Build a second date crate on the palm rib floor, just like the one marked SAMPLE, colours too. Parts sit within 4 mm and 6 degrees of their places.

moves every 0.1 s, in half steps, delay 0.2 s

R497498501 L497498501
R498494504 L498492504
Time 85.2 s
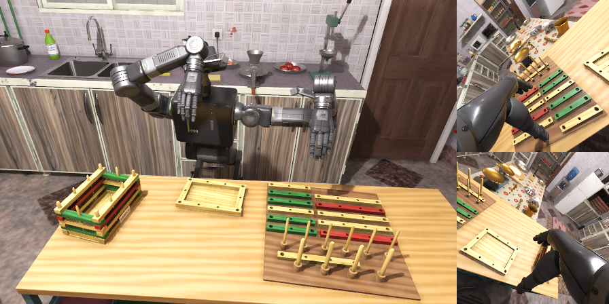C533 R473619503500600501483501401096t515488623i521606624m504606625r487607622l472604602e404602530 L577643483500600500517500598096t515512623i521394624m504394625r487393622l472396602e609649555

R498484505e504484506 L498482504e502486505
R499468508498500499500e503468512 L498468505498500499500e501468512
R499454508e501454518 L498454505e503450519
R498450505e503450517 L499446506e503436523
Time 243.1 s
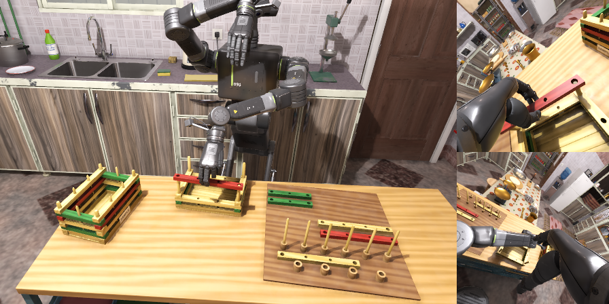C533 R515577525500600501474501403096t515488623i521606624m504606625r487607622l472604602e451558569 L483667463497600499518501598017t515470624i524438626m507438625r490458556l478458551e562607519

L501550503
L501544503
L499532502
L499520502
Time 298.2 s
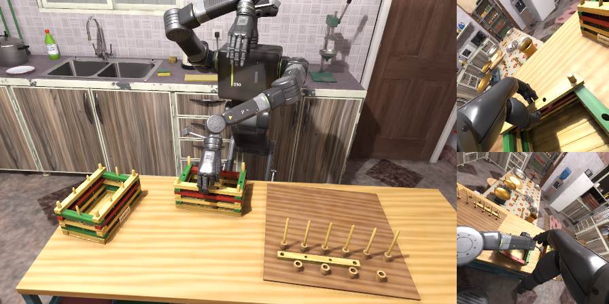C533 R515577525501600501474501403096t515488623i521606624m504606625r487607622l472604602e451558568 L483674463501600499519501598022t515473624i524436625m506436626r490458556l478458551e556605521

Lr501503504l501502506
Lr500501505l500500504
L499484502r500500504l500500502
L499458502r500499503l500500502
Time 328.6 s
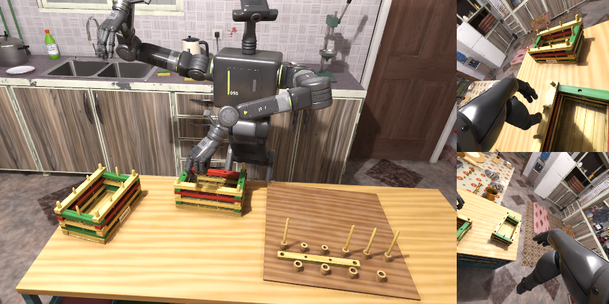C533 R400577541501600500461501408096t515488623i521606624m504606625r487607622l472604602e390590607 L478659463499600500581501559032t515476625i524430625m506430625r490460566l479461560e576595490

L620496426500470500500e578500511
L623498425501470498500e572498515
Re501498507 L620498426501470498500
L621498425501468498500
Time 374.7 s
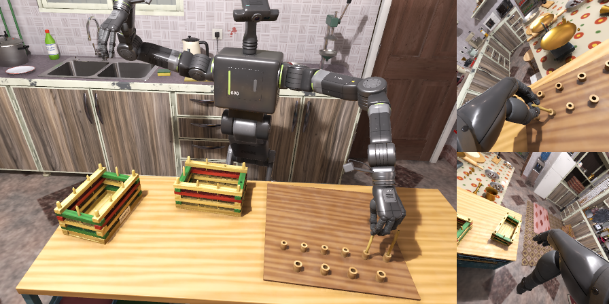C533 R401577541501600500461501408096t515488623i521606624m504606625r487607622l472604602e390589607 L611669410500600500494500600000t515463624i524446625m506449625r491460565l479461558e630602508

L501454503m500501500
L490422509500502500500e509466515
L473400521500506500500
L445408539500516500500
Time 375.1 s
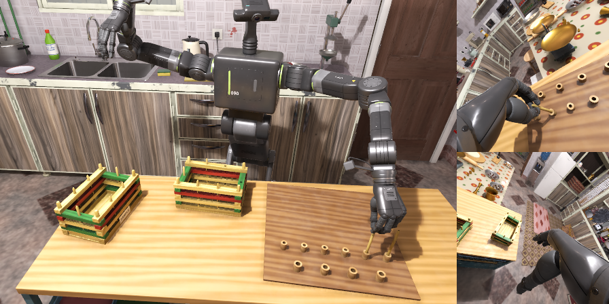C533 R401577541501600501461501408096t515488623i521606624m504606625r487607622l472604602e390589607 L611666410500600500494500600000t515463625i524447625m506449625r491460564l479461558e630601509

L417436559500526500500
L396468572500532500500e520484524
L391482574500534500500e515488520
L388484575500536500500e508488512
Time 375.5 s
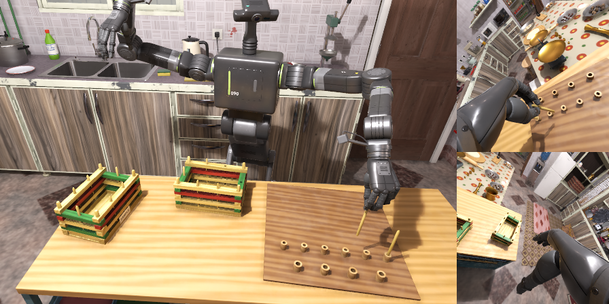C533 R401577541501600500461501408096t515488623i521606624m504606625r487607622l472604602e390589607 L601649417500600500504500600000t515463625i524447625m506449626r491460564l479461558e634594514

L388484575500536500500e502490505
L386486574502536501500e495488498
L385486576501536503500e490488493
L386486574499534502500e483484488
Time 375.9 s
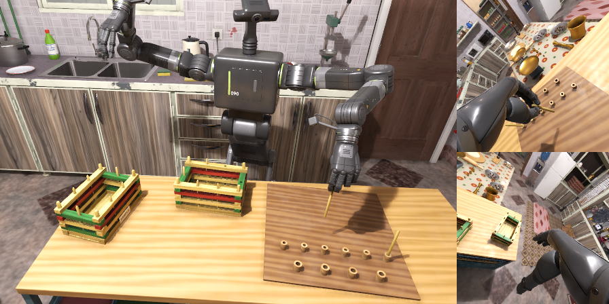C533 R401577541501600500461501408096t515488623i521606624m504606625r487607622l472604602e390589607 L579646432500600499528501596000t515463625i524447625m506449626r491460564l479461558e636592517

L388486575499534502500e477482483
L389484573500534500500e468478477
L388484575502534501500e463474475
L388484575502534501500
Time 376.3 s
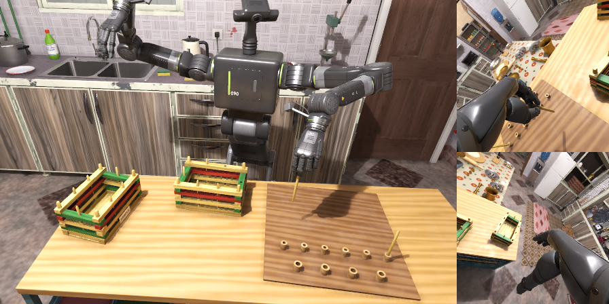C533 R401577542501600500461501408096t515488623i521606624m504606625r487607622l472604602e390589607 L555643448500600498550502586000t515463625i524447625m506449626r491460564l479461558e633589514

L390484576500534500500
L390488576500536500500
L396494572499536502500e438478468
L418508558499528502500
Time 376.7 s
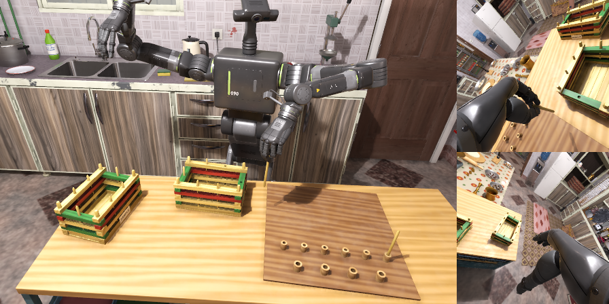C533 R401577542501600500461501408096t515488623i521606624m504606625r487607622l472604602e390589607 L533640463500600498569502572000t515463625i524447625m506449626r491460564l479461558e624584508

L452528535499516502500
L483534514
L498522504
L503504499
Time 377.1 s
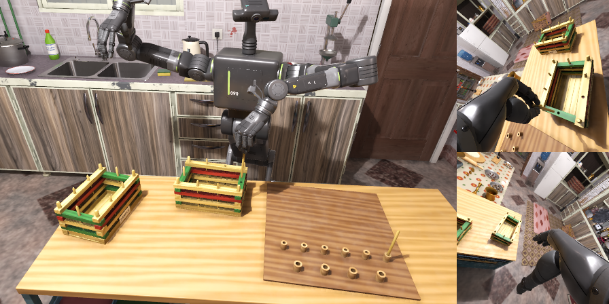C533 R400577542501600500461501408096t515488623i521606624m504606625r487607622l472604602e390589607 L515641475499600497582502557000t515463625i524447625m506449626r491460564l479461558e613581503

hold
hold
hold
hold
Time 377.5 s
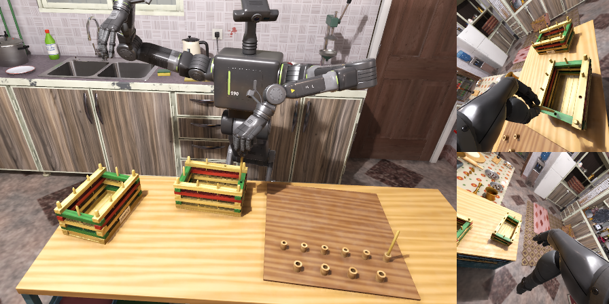C533 R401577541501600500461501408096t515488623i521606624m504606625r487607622l472604602e390589607 L515644475499600498582502557000t515463625i524447625m506449626r491460564l479461558e613582502

L505500498
hold
hold
hold
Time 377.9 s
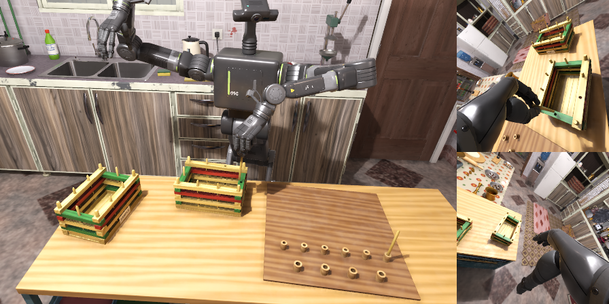C533 R401577542501600500461501408096t515488623i521606624m504606625r487607622l472604602e390589607 L515644475499600498582502557000t515463625i524447625m506449626r491460564l479461558e613582502

L500502500502500495500
L500506500502500490500
L498506499501500492500
L500506500
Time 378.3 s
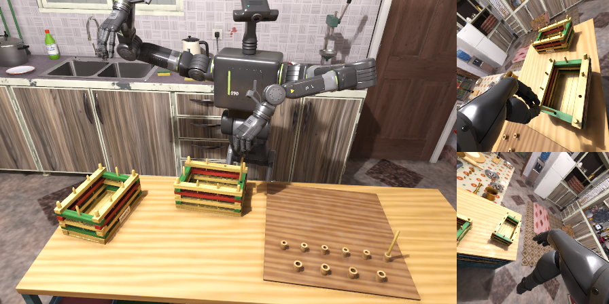C533 R401577542501600500461501408096t515488623i521606624m504606625r487607622l472604602e390589607 L515645475501600499582500557000t515463625i524447625m506449626r491460564l479461558e612582502

hold
hold
hold
L504500502
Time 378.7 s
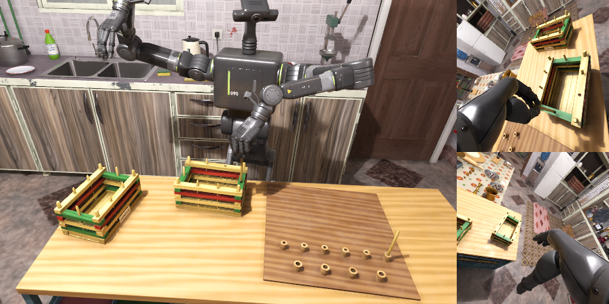C533 R401577541501600500461501408096t515488623i521606624m504606625r487607622l472604602e390589607 L514646475504600499582498557000t515463625i524447625m506449626r491460564l479461558e610582501

L504504502
L504510502
L504514500
L503516499
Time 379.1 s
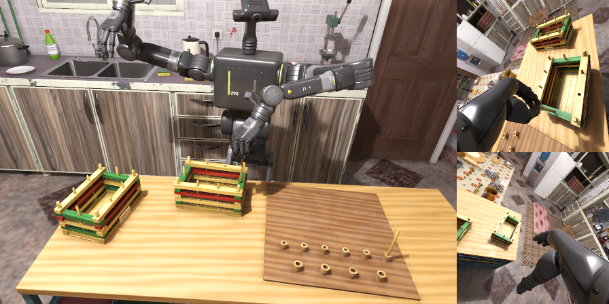C533 R401577542501600500461501408096t515488623i521606624m504606625r487607622l472604602e390589607 L515647475503600499582498557000t515463625i524447625m506449626r491460564l479461558e610582501

L503516499
L502510501
hold
hold
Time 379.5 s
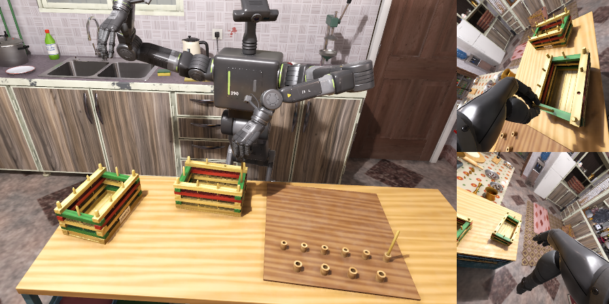C533 R401577541501600500461501408096t515488623i521606624m504606625r487607622l472604602e390589607 L515650475504600499582498557000t515463625i524447625m506449626r491460564l479461558e610583500

L502488501e497490503
L502480501e498484505
hold
L503494499
L503498499
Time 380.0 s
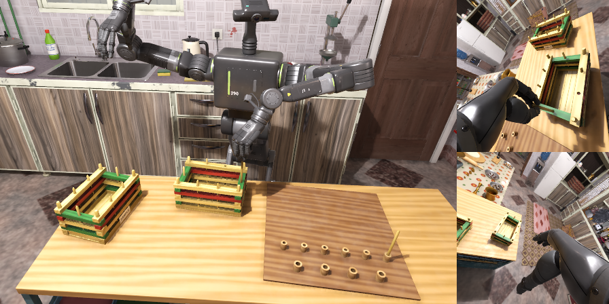C533 R401577541501600500461501408096t515488623i521606624m504606625r487607622l472604602e390589607 L515648475503600499582498557000t515463625i524447625m506449626r491460564l479461558e610582501

hold
hold
L503492499
L501488498
hold
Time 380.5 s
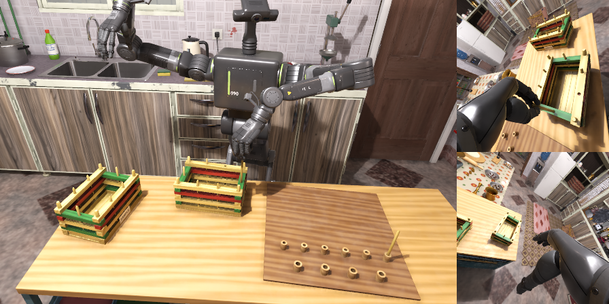C533 R401577541501600500461501408096t515488623i521606624m504606625r487607622l472604602e390589607 L515648475503600499582498557000t515463625i524447625m506449626r491460564l479461558e610582501

L501500498
L503502499
hold
hold
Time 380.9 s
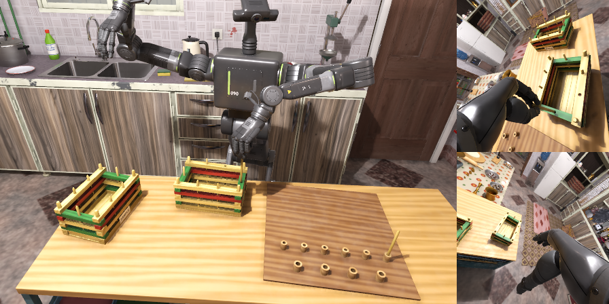C533 R401577542501600500461501408096t515488623i521606624m504606625r487607622l472604602e390589607 L514647475503600499582498557000t515463625i524447625m506449626r491460564l479461558e610581501

L504500502
L504502502
L504508502
L504514502
L502518501
